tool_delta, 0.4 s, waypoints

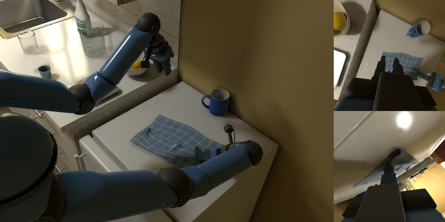R 147 891 720, -55 68 48, -83 -37 -43, 2. L 3 677 956, 23 94 24, 81 -5 -58, 24. Camera 922, 1 68 73, 100 -2 0

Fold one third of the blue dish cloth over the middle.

R510510498500500500498 L500500500500500500500
